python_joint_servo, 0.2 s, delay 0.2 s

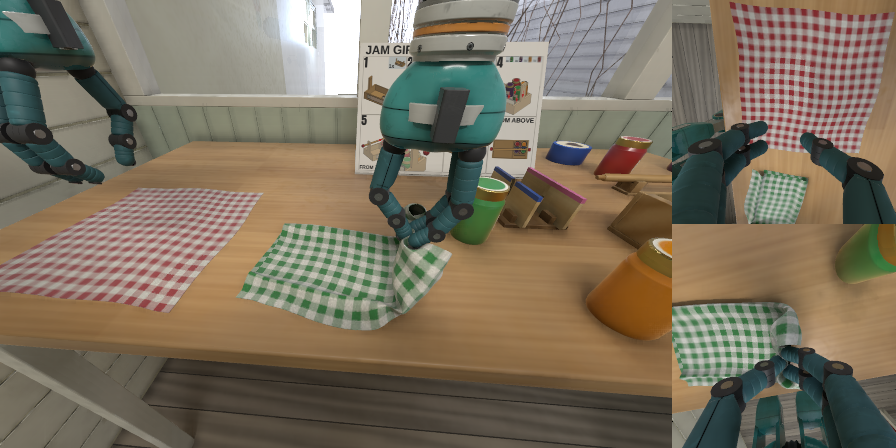R joints 88 42 -78 107 -93 83 0, 399 -56 76, 0 0 -100, -14 -99 0, 0, tips 0 -7 146, 12 5 147, -12 6 147. L joints 84 79 -75 110 -83 82 49, 422 296 131, 0 0 -100, 100 -1 0, 35, tips 0 26 145, 12 -26 147, -12 -25 146. Torso joints 486. Base. Head 5 35. Camera 196 8 219, 82 7 -57, 9 -100 0
right.servo_j([1.534, 0.741, -1.357, 1.861, -1.626, 1.456, 0.008])
right.gripper.move(0.000)
right.move_thumb(0.000, -0.007, 0.146)
right.move_index(0.012, 0.005, 0.147)
right.move_middle(-0.012, 0.006, 0.147)
left.servo_j([1.464, 1.384, -1.312, 1.927, -1.453, 1.439, 0.851])
left.gripper.move(0.035)
left.move_thumb(0.000, 0.026, 0.145)
left.move_index(0.012, -0.026, 0.147)
left.move_middle(-0.012, -0.025, 0.146)
torso.move(0.486)
base.move(0.000, 0.000, 0.000)
head.move(0.089, 0.612)

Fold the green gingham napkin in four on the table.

right.servo_j([1.544, 0.724, -1.353, 1.848, -1.619, 1.462, 0.013])
right.move_thumb(0.000, 0.002, 0.142)
right.move_index(0.012, 0.000, 0.144)
right.move_middle(-0.012, -0.001, 0.144)
left.move_thumb(0.000, 0.027, 0.145)
left.move_index(0.012, -0.025, 0.146)
left.move_middle(-0.012, -0.025, 0.147)
